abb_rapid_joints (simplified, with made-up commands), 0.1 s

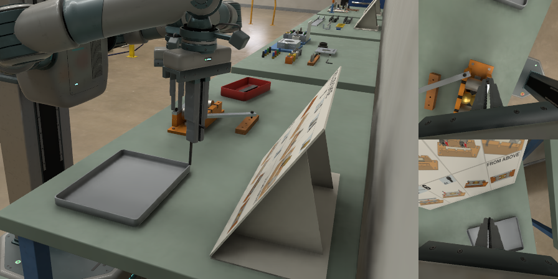R joints 111 44 -95 67 -80 105 -134, 693 -420 156, 0 0 -100, -39 -92 0, 4. L joints 100 10 -83 107 -78 96 -145, 478 -56 72, 0 0 -100, -89 -45 0, 8. Torso joints 547. Base. Camera 986 -1113 467, -33 86 -39, 93 37 5
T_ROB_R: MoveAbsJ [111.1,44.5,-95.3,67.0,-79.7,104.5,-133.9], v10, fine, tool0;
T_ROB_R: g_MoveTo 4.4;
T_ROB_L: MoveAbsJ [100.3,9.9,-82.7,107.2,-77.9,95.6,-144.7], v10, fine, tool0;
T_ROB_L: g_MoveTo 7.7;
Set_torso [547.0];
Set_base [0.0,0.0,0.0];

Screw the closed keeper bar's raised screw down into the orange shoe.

T_ROB_R: MoveAbsJ [111.1,44.4,-95.3,67.0,-79.7,104.5,-133.9], v10, fine, tool0;
T_ROB_R: g_MoveTo 0.0;
T_ROB_L: MoveAbsJ [100.3,9.9,-82.9,107.2,-77.8,95.5,-142.8], v10, fine, tool0;
T_ROB_L: g_MoveTo 22.7;
Set_base [0.0,0.1,0.0];
